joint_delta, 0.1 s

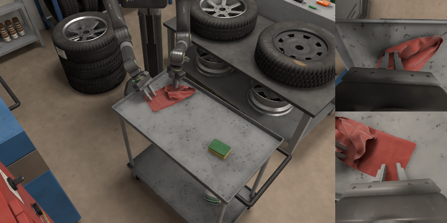R joints 37 -16 57 15 -66 -47, 627 81 806, 29 51 -81, 86 -50 0, 30. L joints 22 4 89 8 -107 142, 530 212 805, 6 -6 -100, 71 70 0, 13. Torso joints 747. Camera 1772 280 2001, -65 -6 -76, -6 100 -3

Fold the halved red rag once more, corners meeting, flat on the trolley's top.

R498500504500498499500
